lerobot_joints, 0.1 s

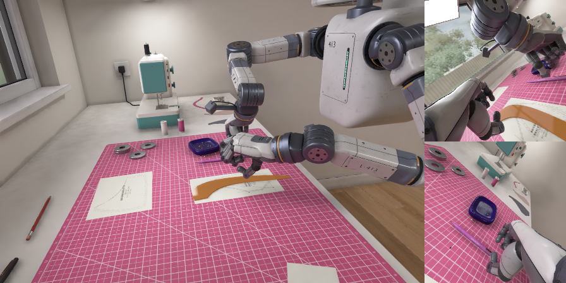R joints 86 6 -105 92 -101 111 -9, 387 -48 36, 0 0 -100, 10 -100 0, 12, tips 17 28 106, 18 66 107, 6 44 74, -10 40 66, -21 39 59. L joints -10 37 -2 124 60 -34 -23, 435 134 73, 48 -35 -80, -65 46 -60, 13, tips 17 -27 106, 17 -66 107, 6 -43 74, -10 -40 66, -21 -39 59. Torso joints 579. Camera 550 739 391, -11 -92 -37, -99 14 -6
{"right_j1.pos": 85.5, "right_j2.pos": 5.9, "right_j3.pos": -105.5, "right_j4.pos": 91.8, "right_j5.pos": -100.6, "right_j6.pos": 111.0, "right_j7.pos": -8.6, "right_grip.pos": 12, "right_thumb_x.pos": 17.3, "right_thumb_y.pos": 28.1, "right_thumb_z.pos": 106.0, "right_index_x.pos": 17.6, "right_index_y.pos": 65.9, "right_index_z.pos": 107.4, "right_middle_x.pos": 6.3, "right_middle_y.pos": 43.6, "right_middle_z.pos": 74.3, "right_ring_x.pos": -9.8, "right_ring_y.pos": 40.2, "right_ring_z.pos": 65.7, "right_little_x.pos": -21.5, "right_little_y.pos": 39.1, "right_little_z.pos": 59.4, "left_j1.pos": -10.4, "left_j2.pos": 37.1, "left_j3.pos": -2.5, "left_j4.pos": 123.9, "left_j5.pos": 60.2, "left_j6.pos": -34.4, "left_j7.pos": -22.9, "left_grip.pos": 14, "left_thumb_x.pos": 16.9, "left_thumb_y.pos": -26.5, "left_thumb_z.pos": 105.8, "left_index_x.pos": 17.4, "left_index_y.pos": -66.5, "left_index_z.pos": 107.3, "left_middle_x.pos": 6.4, "left_middle_y.pos": -43.2, "left_middle_z.pos": 74.1, "left_ring_x.pos": -9.6, "left_ring_y.pos": -40.4, "left_ring_z.pos": 65.9, "left_little_x.pos": -20.9, "left_little_y.pos": -39.0, "left_little_z.pos": 59.4, "t1.pos": 579.2}

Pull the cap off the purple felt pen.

{"right_j1.pos": 85.5, "right_j2.pos": 4.0, "right_j3.pos": -108.7, "right_j4.pos": 88.0, "right_j5.pos": -97.0, "right_j6.pos": 107.9, "right_j7.pos": -4.7, "right_grip.pos": 12, "right_thumb_x.pos": 17.6, "right_thumb_y.pos": 28.1, "right_thumb_z.pos": 105.9, "right_index_x.pos": 17.5, "right_index_y.pos": 66.0, "right_index_z.pos": 107.5, "right_middle_x.pos": 6.2, "right_middle_y.pos": 43.6, "right_middle_z.pos": 74.7, "right_ring_x.pos": -9.9, "right_ring_y.pos": 39.6, "right_ring_z.pos": 65.9, "right_little_x.pos": -21.4, "right_little_y.pos": 39.1, "right_little_z.pos": 59.9, "left_j1.pos": -10.7, "left_j2.pos": 36.7, "left_j3.pos": -2.6, "left_j4.pos": 123.7, "left_j5.pos": 59.9, "left_j6.pos": -33.9, "left_j7.pos": -23.1, "left_grip.pos": 14, "left_thumb_x.pos": 16.9, "left_thumb_y.pos": -26.4, "left_thumb_z.pos": 105.7, "left_index_x.pos": 17.3, "left_index_y.pos": -67.8, "left_index_z.pos": 107.6, "left_middle_x.pos": 6.5, "left_middle_y.pos": -43.3, "left_middle_z.pos": 74.6, "left_ring_x.pos": -9.8, "left_ring_y.pos": -40.7, "left_ring_z.pos": 66.4, "left_little_x.pos": -20.7, "left_little_y.pos": -39.1, "left_little_z.pos": 59.9, "t1.pos": 581.1}
